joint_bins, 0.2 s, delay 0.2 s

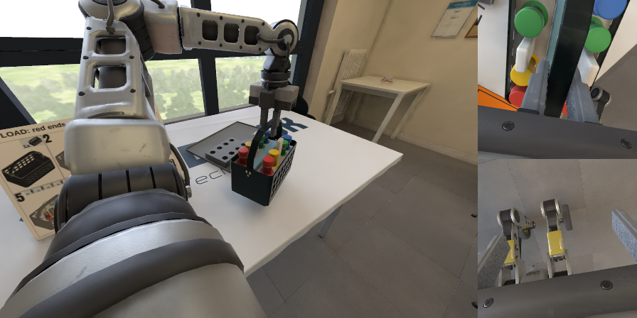R joints 107 49 -70 112 -65 115 -109, 352 -197 1047, 0 0 -100, 0 -100 0, 110. L joints -13 122 17 104 -58 85 46, 380 383 990, 0 0 -100, 42 -91 0, 19. Torso joints 303. Base. Head 58 36. Camera 88 75 1192, 43 69 -59, 85 -53 0

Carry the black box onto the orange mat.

128 128 128 128 128 128 128 255 128 128 128 128 128 128 128 0 128 77 128 129 128 128
